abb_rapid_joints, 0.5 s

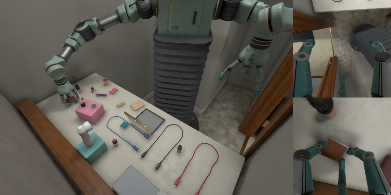R joints 45 68 -63 61 -119 81 93, 413 -622 15, 0 0 -100, 59 81 -1, 50, tips 0 -58 149, 18 10 146, -18 10 146. L joints 81 61 -71 133 -130 126 -63, 359 274 260, 0 0 -100, 0 -100 0, 142, tips 0 82 147, 71 -41 147, -71 -41 147. Torso joints 438. Base. Camera 950 4 652, -71 -18 -68, -22 97 -3
T_ROB_R: MoveAbsJ [44.7,68.1,-63.2,60.6,-119.5,81.0,92.6], vmax, fine, tool0;
T_ROB_R: g_MoveTo 49.9;
T_ROB_R: Set_thumb [0.0,-58.1,148.8];
T_ROB_R: Set_index [17.9,10.2,146.3];
T_ROB_R: Set_middle [-17.6,9.6,146.3];
T_ROB_L: MoveAbsJ [80.9,61.2,-70.7,132.8,-130.3,126.3,-63.4], vmax, fine, tool0;
T_ROB_L: g_MoveTo 142.1;
T_ROB_L: Set_thumb [0.0,82.0,146.6];
T_ROB_L: Set_index [71.1,-41.1,146.5];
T_ROB_L: Set_middle [-71.1,-41.0,146.5];
Set_torso [438.3];
Set_base [0.0,0.0,0.0];

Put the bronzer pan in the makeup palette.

T_ROB_R: MoveAbsJ [44.6,68.0,-63.1,60.5,-119.3,80.8,92.5], vmax, fine, tool0;
T_ROB_R: g_MoveTo 33.8;
T_ROB_R: Set_thumb [0.0,-49.9,148.6];
T_ROB_R: Set_index [17.9,8.7,146.4];
T_ROB_R: Set_middle [-16.6,7.5,145.4];
Set_base [0.0,0.1,0.0];
